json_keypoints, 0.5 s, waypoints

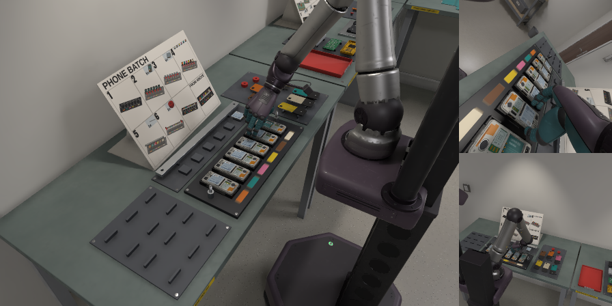R 403 -7 31, 23 1 -97, -1 100 1, 46, tips 15 16 124, 24 77 125, 7 77 125, -10 40 66, -21 39 60. Camera 5 819 737, 39 -64 -67, -85 -52 0
{"arm": {"points": [375.4, -8.1, 147.6, 402.7, -39.5, 30.4, 402.3, 26.0, 31.0], "thumb": [14.6, 16.4, 124.4], "index": [23.6, 76.7, 125.5], "middle": [6.6, 77.1, 125.1], "ring": [-10.0, 40.3, 65.9], "little": [-21.1, 39.3, 59.7]}}

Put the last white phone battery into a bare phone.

{"arm": {"points": [503.1, -63.6, 156.1, 506.0, -96.5, 36.1, 506.2, -30.6, 36.1], "thumb": [14.6, 15.9, 124.5], "index": [23.6, 76.6, 125.5], "middle": [6.6, 77.2, 125.1], "ring": [-10.0, 40.3, 66.0], "little": [-20.9, 39.3, 59.7]}}
